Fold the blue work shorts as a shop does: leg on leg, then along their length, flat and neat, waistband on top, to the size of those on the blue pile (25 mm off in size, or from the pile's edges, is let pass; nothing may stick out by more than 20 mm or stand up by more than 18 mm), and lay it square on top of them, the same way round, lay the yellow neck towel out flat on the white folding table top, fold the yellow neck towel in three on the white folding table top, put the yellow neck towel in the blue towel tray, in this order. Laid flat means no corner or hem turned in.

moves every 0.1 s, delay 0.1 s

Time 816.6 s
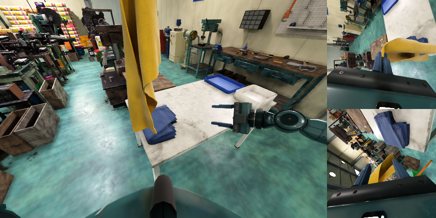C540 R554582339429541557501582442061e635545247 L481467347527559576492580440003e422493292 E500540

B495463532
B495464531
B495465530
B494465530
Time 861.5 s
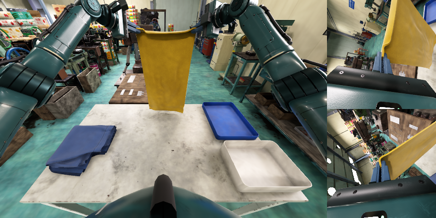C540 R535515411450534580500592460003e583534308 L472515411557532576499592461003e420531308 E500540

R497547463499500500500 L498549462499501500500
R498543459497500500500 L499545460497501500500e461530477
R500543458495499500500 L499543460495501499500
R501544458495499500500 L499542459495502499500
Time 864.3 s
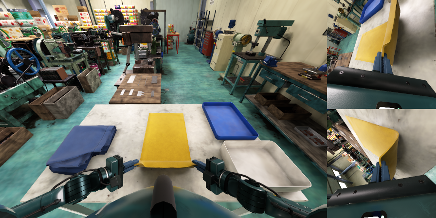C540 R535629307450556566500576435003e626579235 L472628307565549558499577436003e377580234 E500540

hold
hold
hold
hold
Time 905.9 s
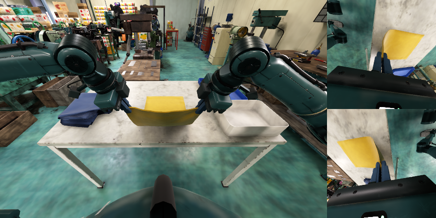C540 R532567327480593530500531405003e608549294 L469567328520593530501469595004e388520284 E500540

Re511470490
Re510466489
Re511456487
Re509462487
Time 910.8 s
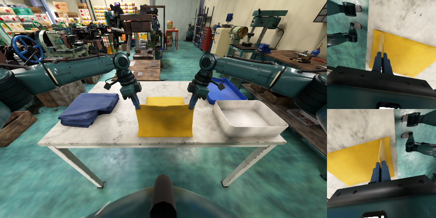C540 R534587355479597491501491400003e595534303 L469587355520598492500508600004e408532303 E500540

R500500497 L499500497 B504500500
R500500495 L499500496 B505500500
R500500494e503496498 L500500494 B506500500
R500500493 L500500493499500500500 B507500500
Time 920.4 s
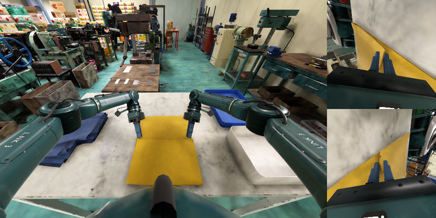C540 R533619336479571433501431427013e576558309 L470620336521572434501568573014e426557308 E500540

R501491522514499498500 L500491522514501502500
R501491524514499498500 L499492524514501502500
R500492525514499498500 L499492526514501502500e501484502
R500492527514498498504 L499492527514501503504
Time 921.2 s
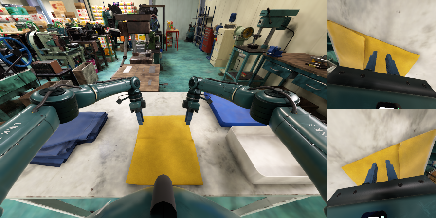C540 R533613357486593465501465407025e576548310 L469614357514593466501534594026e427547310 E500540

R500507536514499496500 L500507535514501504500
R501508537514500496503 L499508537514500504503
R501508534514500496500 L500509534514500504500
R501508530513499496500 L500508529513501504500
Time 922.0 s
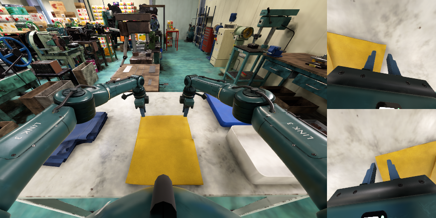C540 R534617378495600494501494400032e563548312 L469618378505600495501505600032e439548312 E500540

hold
hold
hold
R499500500
R499501500
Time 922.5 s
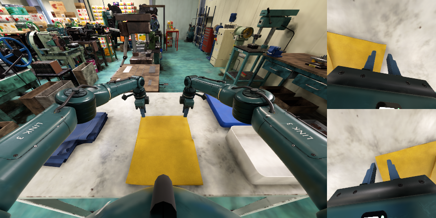C540 R534618378495600494501494400032e563549312 L469619378505600495501505600032e440548312 E500540

hold
hold
hold
R498499484498500500500 L500499484498500500500
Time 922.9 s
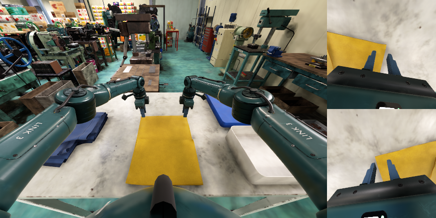C540 R533618378495600494500494400032e563549312 L469619378505600495501505600032e440548312 E500540

R497499468496500500500 L501499467496500500500
R499498458495500500500e541487494 L500497456495500500500
R500497455495500500500 L501497454494500500500
R500498453494500500500 L502497453494500500500e470487493
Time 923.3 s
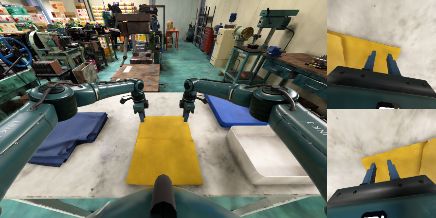C540 R533618365495599489501489401032e574546311 L469618364505599490501510599032e428545310 E500540

R499498453494500501500 L503498453494500500500
R500498453494501500500e526492491 L502498454494500500500
R500496454494501500500 L501498455494500500500
R500496453494500500500 L500498455494500500500
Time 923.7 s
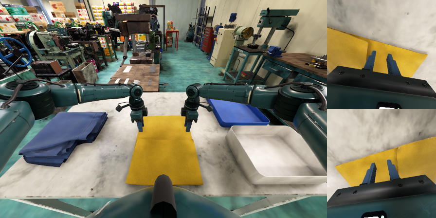C540 R532617346495598482500482402032e587542307 L470617345505598482500518598032e416540307 E500540

R500496454494500500500 L501498457494500500500
R500497467495500500500e512496494 L501499469e490496495
R500499486 L501499487498500500500
L500500498
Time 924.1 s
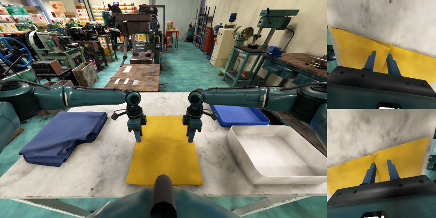C540 R532615330495597475500475403032e595540304 L471616331505597477501523597032e409539304 E500540

hold
R500500500500500500503
R501504500504499499500 L500504502503500501500
R503509502509499498500 L499508503508501502503
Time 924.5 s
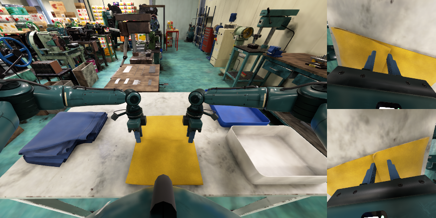C540 R532615330495597475500475403035e595540304 L471617331505597476500524597032e409539304 E500540

R503511502512500497495 L499511504512501503500
R503511502512500497500 L499511504512500504496
R502510502508500497500 L499510503508500503500
R501508502 L500507502
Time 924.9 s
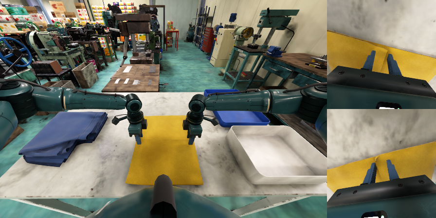C540 R534620331499600491500491400030e597539303 L470621332500600491500509600031e409538304 E500540

R500507500 L500506501501500500500
R500506500 L500506500
R500504500 L500505500
L500502500
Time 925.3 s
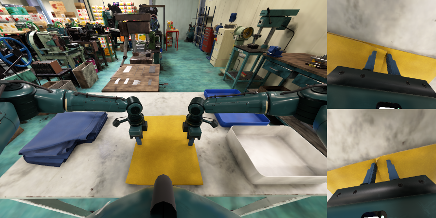C540 R534623331500600492500492400030e596540303 L470623333500600493500507600030e409539304 E500540

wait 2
R500501500
R500502500500500500497 L500500500500500500497
L500500499
R500501499500500500504 L500500499500500500497
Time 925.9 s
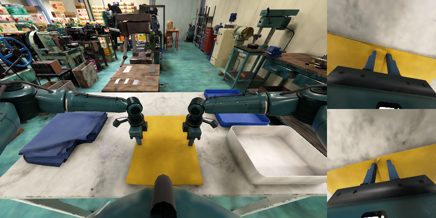C540 R534623331500600492500492400030e596541303 L470624333500600493500507600028e409539304 E500540

R500501498 L500500499
R501501498500500500507 L500500498500500500497
R501501498
R500501498500500500506 L500501498500500500497
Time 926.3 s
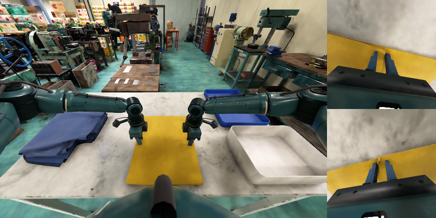C540 R534623331500600492500492400022e596541303 L470623332500600493500507600022e409539304 E500540

R500501498
R500501497500500500506 L500501498500500500497
hold
R501501498500500500515 L500500498
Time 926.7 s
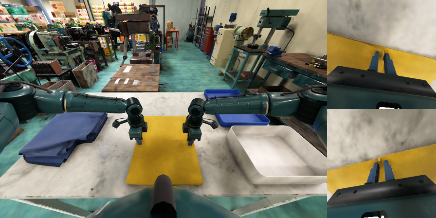C540 R534623330500600492500492400016e596541303 L470624331500600493500507600016e409539304 E500540

hold
hold
R500501500500500500490
R500501500500500500490
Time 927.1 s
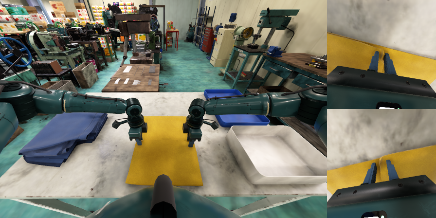C540 R534623330500600492500492400030e597541303 L470623331500600493500507600016e408539304 E500540

R500501500500500500490
R500500500500500500493
hold
hold
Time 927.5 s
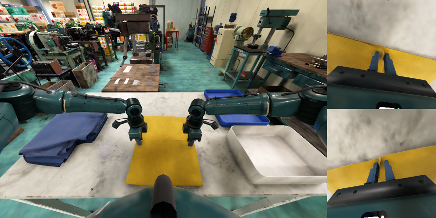C540 R534623329500600492500492400016e597541303 L470623331500600493500507600016e408539304 E500540

R500501500
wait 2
R500501500500500500497 L500500500500500500497
R500501499500500500494 L500500499500500500504
hold
R500501498500500500497 L500500499500500500508
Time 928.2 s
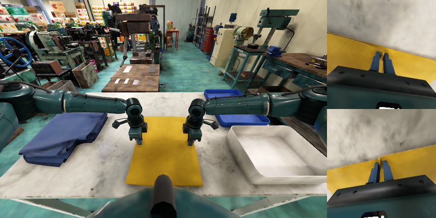C540 R534623329500600492500492400012e597541303 L470623331500600493500507600010e408539304 E500540

L500500498
R500501499500500500497 L500500498500500500507
R500501499 L499500498
R500501499 L499500499500500500506
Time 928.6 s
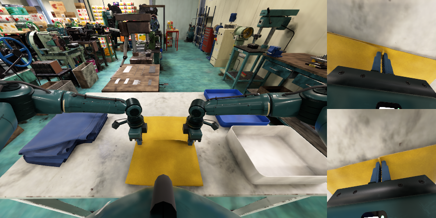C540 R534623329500600492500492400003e597541302 L470623330500600493500507600006e408539303 E500540

R500501498500500500503 L500500499
R500501498 L500501499
L500501499e502497501
R500501499
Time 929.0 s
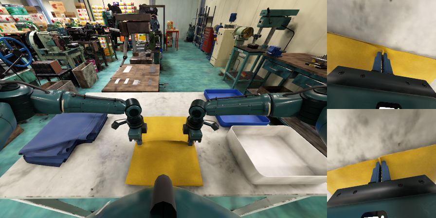C540 R534623328500600492500492400004e597541302 L470623330500600493500507600004e408539303 E500540

hold
L500501500500500500490
L500500500
hold
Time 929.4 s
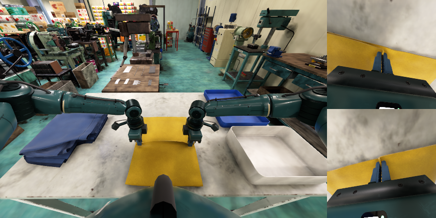C540 R534624328500600492500492400004e597541302 L470624329500600493500507600003e408539303 E500540

hold
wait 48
R500497499 L500497498
R500493497 L500492497
R500490497 L500490497
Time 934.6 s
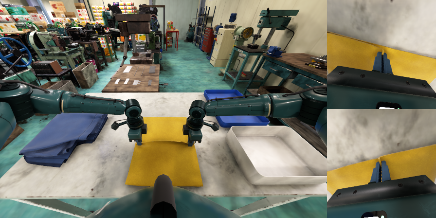C540 R534623327500600492500492400004e597541302 L470623329500600493500507600003e408539303 E500540

R500489497 L501490497
R499489497 L500490497
R499490497 L500490497
R500494498 L500494498
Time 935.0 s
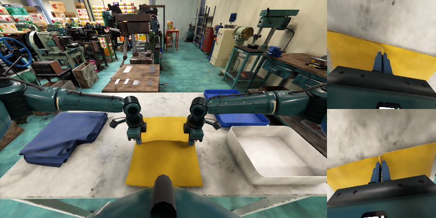C540 R534619326500600492500492400004e598539301 L470619328500600493500507600003e407536302 E500540

hold
hold
hold
hold
R500493494498500500500e499493500 L500493493498500500500
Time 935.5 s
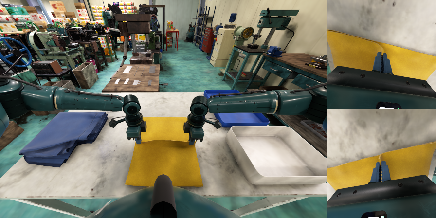C540 R534618326500600492500492400004e599538301 L470618327500600493500507600003e406536302 E500540

R500486488496500500500 L500486487496500500500
R500481484495500500500 L499481483495500500500
R500481482495500500500 L499480482495500500500
R500480483495500500500 L499480482495500500500
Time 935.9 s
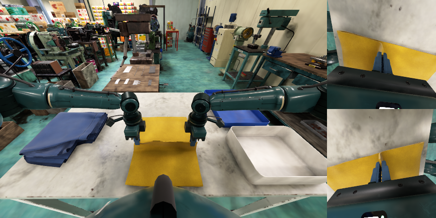C540 R534612321500599487500487401004e600535300 L470612322500599488500512599003e405534301 E500540

R500480482495500500500 L500479482495500500500
R500480483496500500500 L500480483495500500500e497488496
R500480484497500500500 L500481484496500501500
R500481484497500500500 L499482485497500501500
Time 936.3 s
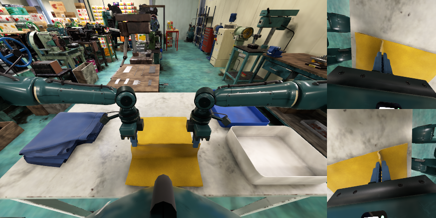C540 R534603314499598481500481402004e602532298 L470603315500598482500518598003e402530299 E500540

R500482485497500500500 L500482485497500500500
R500482485497500500500 L500482485
R500481485497500500500e502489495 L501482484497500500500
R500482484497500500500 L500482484497500500500
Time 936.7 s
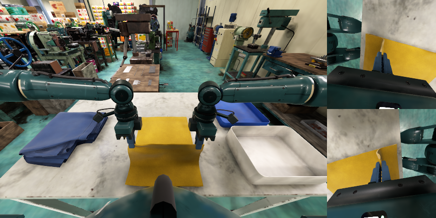C540 R534595307499597478500478403004e604529296 L470596308500598479500521598003e401526297 E500540

R500483484 L500483484497500500500
R500484483 L499483484e496489494
R500484482499500500500 L498484483
R500484481 L499484482
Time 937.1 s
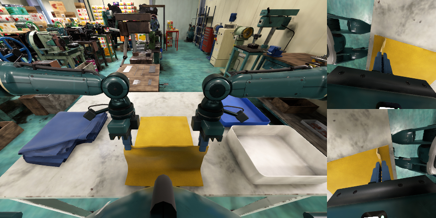C540 R534587300499597476500476403004e606524294 L470588301500597476500524597003e399522295 E500540

R499484481 L500485481
R499486483 L500487483
R499488486 L500489486
R500493491 L500493492
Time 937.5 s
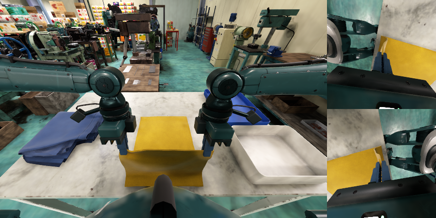C540 R534581293499597475500475403004e607521292 L470582294500597476500524597003e397518292 E500540

hold
hold
hold
hold
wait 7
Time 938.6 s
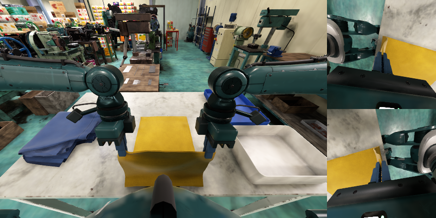C540 R534580291499597475500475403004e608520291 L470580293500597476500524597003e397518292 E500540

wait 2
R500496493497500500500 L500496492497500500500
R500493486494500500500 L500493485494500500500
R500492483493500500500 L500491482493500500500
R500494483493500500500e500497499 L500493482492500500500e500497499
R500496482493500500500 L500496482493500500500
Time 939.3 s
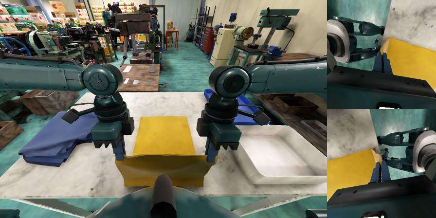C540 R534578287500595469500469405004e608520291 L470578288500595470500530595003e396518291 E500540

R500497482493500500500 L501498482493500500500
R500497485493500500500 L501499485493500500500
R500498489494500500500 L500499489494500500500
R500501495 L500501495496500500500
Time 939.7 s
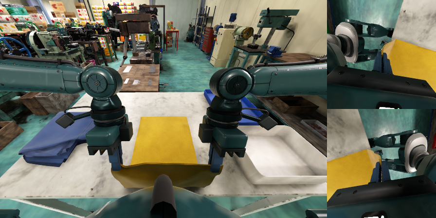C540 R534577280500592460500460408004e608520291 L470577281500592461500539592003e397518292 E500540

R500504501 L500504501
R500507505 L501507505
R500510508 L500509507
R500511509 L500509509501500500500
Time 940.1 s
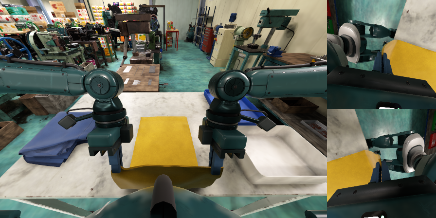C540 R534578280500590457500457410004e608521291 L470579281500590457500543590003e397519292 E500540

R500511510501500500500 L500510510
R500511512 L500511511502500500500
R500512513502500500500 L500512512
R501512514 L500512513502500500500
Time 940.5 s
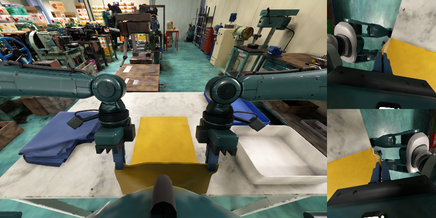C540 R534582284499591458500458409004e607524293 L470583284500591459500541591003e397522293 E500540

R500512515502500500500e496502504 L500512514
R500512514 L500511514502500500500
R500511514502500500500 L500511513
R501510512 L500510512502500500500
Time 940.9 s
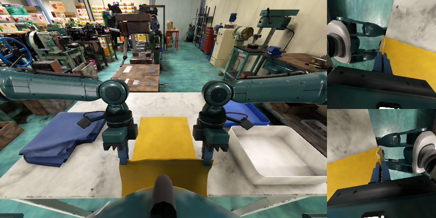C540 R534588290500592460500460408004e606526294 L470588290500592461500539592003e398524295 E500540

R501508511502500500500 L500509510
R500505506 L500505506
L500502502
hold
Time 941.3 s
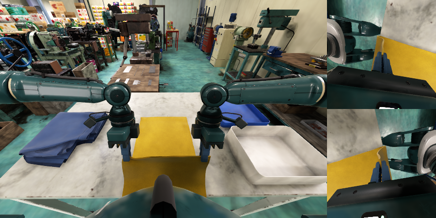C540 R534592294500592462500462408004e606528295 L470592294500593462500538593003e399526296 E500540

hold
hold
hold
hold
